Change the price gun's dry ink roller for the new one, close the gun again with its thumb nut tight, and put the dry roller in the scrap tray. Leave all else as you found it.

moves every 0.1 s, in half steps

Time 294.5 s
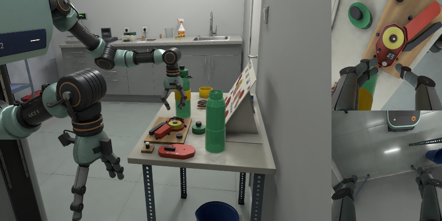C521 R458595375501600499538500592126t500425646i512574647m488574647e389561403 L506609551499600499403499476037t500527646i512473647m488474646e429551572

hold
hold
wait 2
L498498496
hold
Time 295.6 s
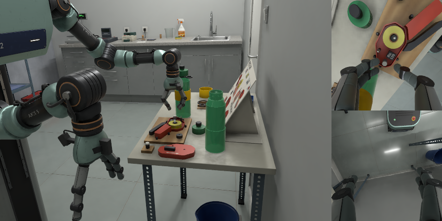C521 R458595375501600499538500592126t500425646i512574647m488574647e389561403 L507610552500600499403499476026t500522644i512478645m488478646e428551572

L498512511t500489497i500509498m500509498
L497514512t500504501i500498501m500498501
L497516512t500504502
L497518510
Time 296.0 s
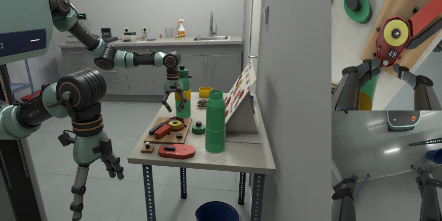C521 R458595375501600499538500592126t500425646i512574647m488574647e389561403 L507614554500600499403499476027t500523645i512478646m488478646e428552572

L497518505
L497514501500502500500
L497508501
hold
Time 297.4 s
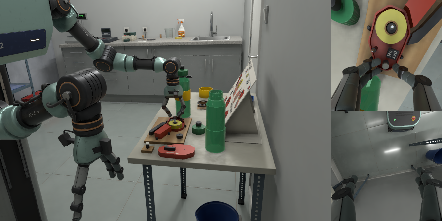C521 R458595375501600499538500592126t500425646i512574647m488574647e389561403 L506621555499600499400499494025t500521646i512479646m488479647e427553570

L496508500
L497508501
hold
L498498499
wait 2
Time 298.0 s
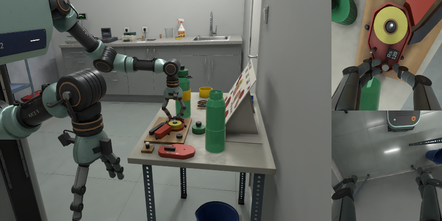C521 R458595375501600499538500592126t500425646i512574647m488574647e389561403 L506622555499600499400499495025t500521646i512479646m488479647e427554570

Lt500496500i500503500m500504500
Lt500495500i500504500m500505500
Lt500495500i500504500m500505500
Lt500495500i500504500m500505500
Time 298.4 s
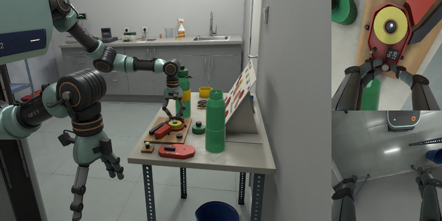C521 R458595375501600499538500592126t500425646i512574647m488574647e389561403 L506622555499600499400499495016t500516646i512483646m488484647e427554570

Lt500495500i500504500m500505500
Lt500495500i500504500m500505500
Lt500495500i500504500m500505500
Lt500500499i500504501m500500499
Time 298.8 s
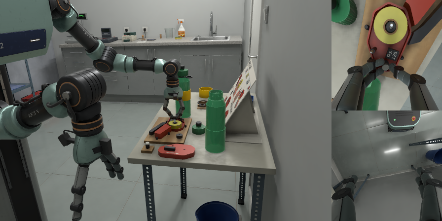C521 R458595375501600499538500592126t500425646i512574647m488574647e389561403 L506622555499600499400499495008t500512646i512487646m488487648e427554570

Lt500501499i500504500m500500499
Li500505500
Lt500498500i500501500m500501500
Lt500494498i500502499m500504499
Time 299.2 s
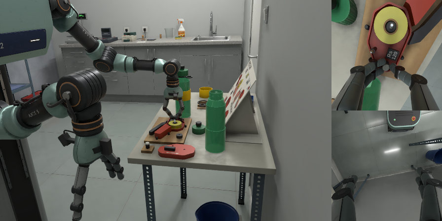C521 R458595375501600499538500592126t500425646i512574647m488574647e389561403 L506622555499600499400499495008t500514646i512490647m488487647e427554570

Lt500492497i500503498m500505498
Li500504498m500505498
Li500505498m500506498
Lt500495498
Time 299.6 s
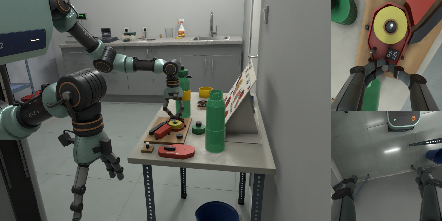C521 R458595375501600499538500592126t500425646i512574647m488574647e389561403 L506622555499600499400499495006t500512645i512490646m488487646e427554570

hold
hold
hold
L498496499
L498494499
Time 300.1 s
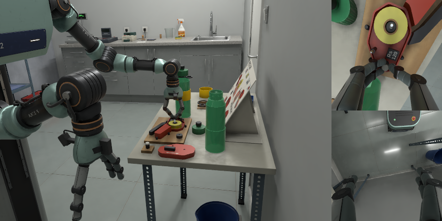C521 R458595375501600499538500592126t500425646i512574647m488574647e389561403 L506622555499600499400499495006t500512645i512491646m488488646e427554570

L497492501
L497490501
L497490501
L497490501
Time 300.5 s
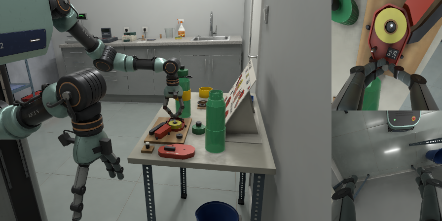C521 R458595375501600499538500592126t500425646i512574647m488574647e389561403 L506621556500600499400499495006t500512645i512491646m488488646e427553570

L497490498
L497488498
L496488500
L497486501
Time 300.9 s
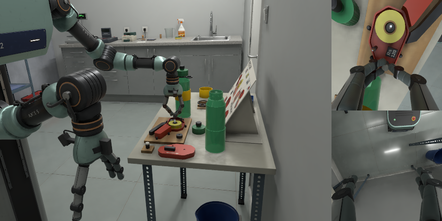C521 R458595375501600499538500592126t500425646i512574647m488574647e389561403 L506619555499600499400499495006t500512645i512491646m488488646e427553571

L498486499
L497486498
L497486498
L497484501
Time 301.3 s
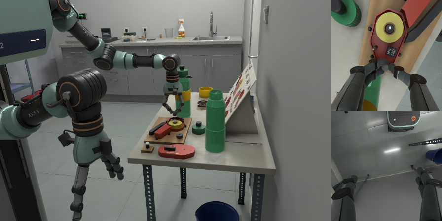C521 R458595375501600499538500592126t500425646i512574647m488574647e389561403 L506616555499600499400499495005t500512645i512491646m488488646e427552573

L498484499
L497488498
L497490498
L497490498
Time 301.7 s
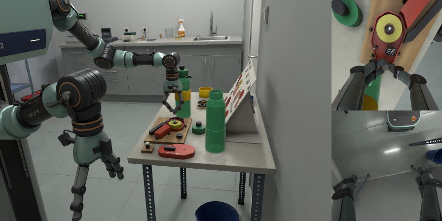C521 R458595375501600499538500592126t500425646i512574647m488574647e389561403 L506614555499600499400499495005t500512645i512491646m488488646e427551574

hold
hold
L497498501
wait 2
L492498502
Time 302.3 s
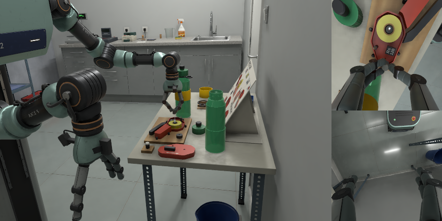C521 R458595375501600499538500592126t500425646i512574647m488574647e389561403 L505614555499600499400499495005t500512645i512491646m488488646e427551574

L483498506
L471498513
L459498518
L456498520
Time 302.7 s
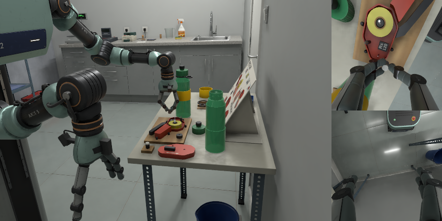C521 R458595375501600499538500592126t500425646i512574647m488574647e389561403 L499614559500600500400500495005t500512645i512491646m488488646e423548580

L458498520
L461502519
L462506517
L470518512
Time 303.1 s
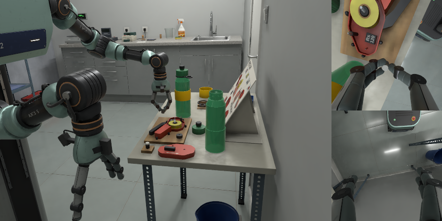C521 R458595375501600499538500592126t500425646i512574647m488574647e389561403 L491616563500600500400500495005t500512645i512491646m488488646e417541589

L483528506
L493528500
L498520499
hold
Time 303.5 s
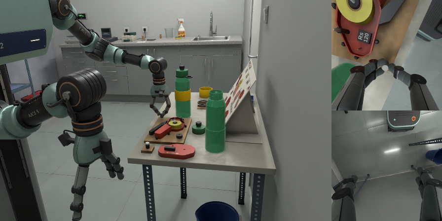C521 R458595375501600499538500592126t500425646i512574647m488574647e389561403 L490621563499600499400499495005t500512645i512491646m488488646e415544587

L497500498
hold
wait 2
L497498501
L497500501
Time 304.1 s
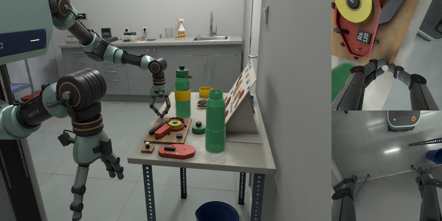C521 R458595375501600499538500592126t500425646i512574647m488574647e389561403 L490621563499600499400499495005t500512645i512491646m488488646e415544587

L497500501
L497500501
L497500501
L498500499
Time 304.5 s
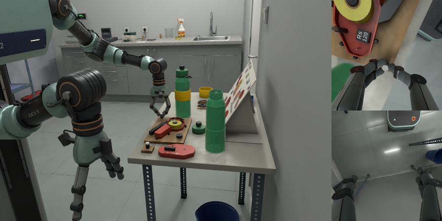C521 R458595375501600499538500592126t500425646i512574647m488574647e389561403 L490622564499600499400499495005t500512645i512491646m488488646e415545587

L498502499
hold
L498502499
L498502499
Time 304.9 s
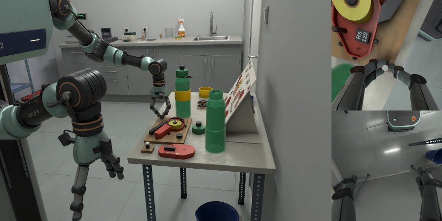C521 R458595375501600499538500592126t500425646i512574647m488574647e389561403 L490623564499600499400499495005t500512645i512491646m488488646e415546586

hold
L498496499
hold
L497498501
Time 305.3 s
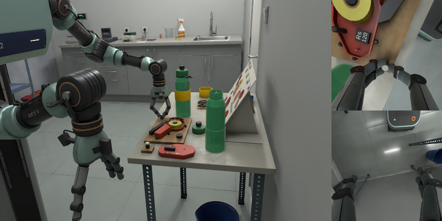C521 R458595375501600499538500592126t500425646i512574647m488574647e389561403 L490623563499600499400499495005t500512645i512491646m488488646e415546586

Lt500495499i500503499m500506498
hold
hold
Lt500497499i500501500m500503499
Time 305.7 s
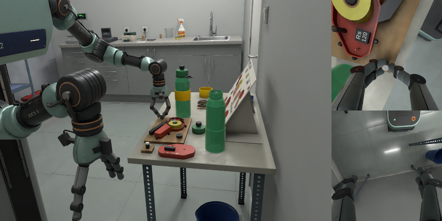C521 R458595375501600499538500592126t500425646i512574647m488574647e389561403 L490623564499600499400499495006t500512646i512491647m488488647e415546586

Lt500500499i500501500m500501500
Lt500501500i500499500m500498500
Lt500503500i500497500m500497500
Lt500504500i500496500m500496500
Lt500507500i500490500m500493500
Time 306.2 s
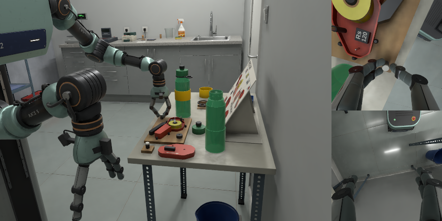C521 R458595375501600499538500592126t500425646i512574647m488574647e389561403 L490623564499600499400499495013t500516646i512488647m488484647e415546586

Lt500508500i500489500m500492500
Lm500494500
Lt500504500
hold
hold
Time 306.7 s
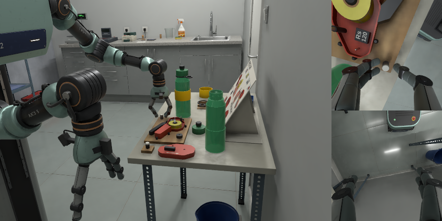C521 R458595375501600499538500592126t500425646i512574647m488574647e389561403 L490623564499600499400499495029t500524646i512478647m488477647e415546586

hold
L498494499
L498492499
L497486498
L495480497
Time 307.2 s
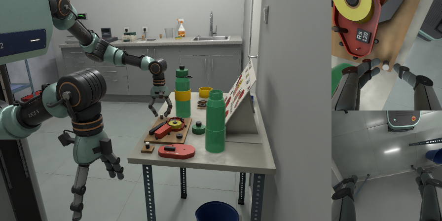C521 R458595375501600499538500592126t500425646i512574647m488574647e389561403 L490622564499600499400499495029t500524646i512478647m488477647e415545587

L495474497
L496472500
L497474501
hold
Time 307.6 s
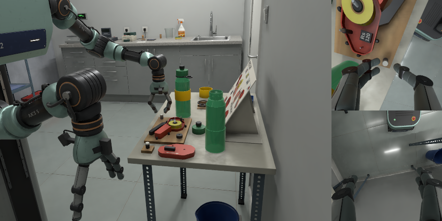C521 R458595375501600499538500592126t500425646i512574647m488574647e389561403 L490617564500600499400500495029t500524646i512478647m488477647e416540590

hold
L497498498
hold
L498494496
L497490494
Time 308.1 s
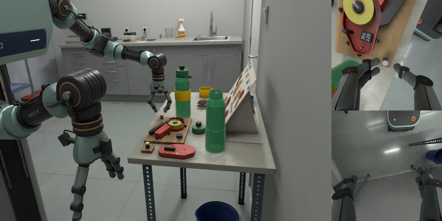C521 R458595375501600499538500592126t500425646i512574647m488574647e389561403 L489616563499600499400499495029t500524646i512478647m488477647e416540591

L497482489
L494470483
L491466467
L488476449
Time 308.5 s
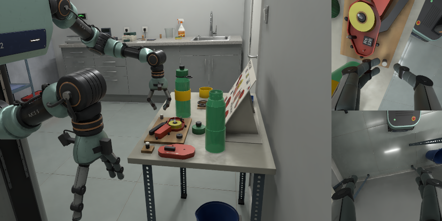C521 R458595375501600499538500592126t500425646i512574647m488574647e389561403 L489611559500600499400499495029t500524646i512478647m488477647e417538592

L487484435
L486492429
L484496428
L485496426
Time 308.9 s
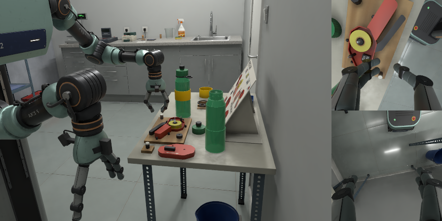C521 R458595375501600499538500592126t500425646i512574647m488574647e389561403 L486610544500600499400500495029t500524646i512478647m488477647e415549583

L486496425500502500500
L486498425
L484498425
L483498427
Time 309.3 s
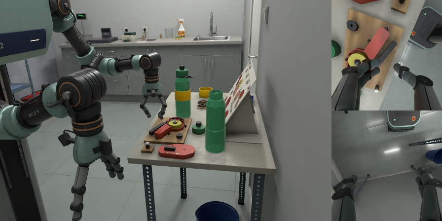C521 R458595375501600499538500592126t500425646i512574647m488574647e389561403 L483609528500600499400499496029t500524646i512478647m488477647e413562567

L483500427
L484500428
L484500428
L484500425
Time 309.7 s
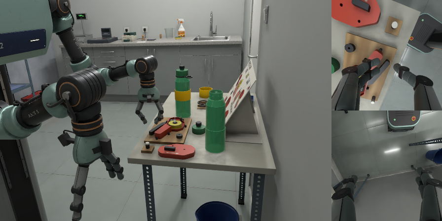C521 R458595374501600499538500592126t500425646i512574647m488574647e389561403 L479610512499600499400499496029t500524646i512478647m488477647e409570547

L484500428
L485500431
L487504439
L489514452
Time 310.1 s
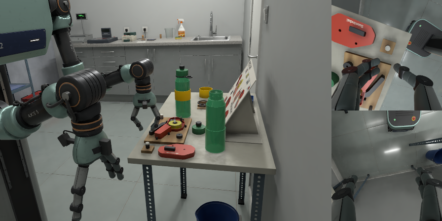C521 R458595374501600499538500592126t500425646i512574647m488574647e389561403 L476610497499600499400499496029t500524646i512478647m488477647e405573527

L491520467
L495516481
L496510491
L497502498
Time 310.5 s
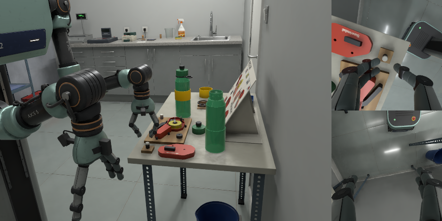C521 R458595374501600500538500592126t500425646i512574647m488574647e389561403 L475614491499600499400499496029t500524646i512478647m488477647e402573521

hold
hold
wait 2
L499498502
L500498504
